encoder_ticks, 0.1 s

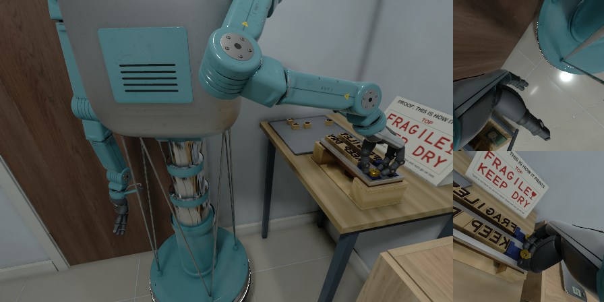R joints -61 -18 67 118 40 -41 21, -129 -533 903, 0 0 -100, 10 -100 0, 25, tips 14 27 125, 22 66 125, 4 67 126. L joints -9 4 -8 24 -7 -31 28, -74 279 542, -82 -3 -57, -54 -29 79, 96, tips 15 12 123, 21 -106 124, 4 -106 125. Torso joints 418. Base. Camera -648 -204 1268, 85 8 -52, 8 -100 -3
1352,1841,2806,3390,2500,1581,2287,25,14,27,125,22,66,125,4,67,126,1940,2098,1955,2319,1973,1692,2366,96,15,12,123,21,-106,124,4,-106,125,418,0,0,2048

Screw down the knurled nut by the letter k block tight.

1353,1841,2806,3390,2500,1581,2287,33,14,22,125,21,70,125,4,70,126,1940,2098,1955,2319,1973,1692,2366,96,15,12,123,21,-106,124,4,-106,125,418,0,0,2048
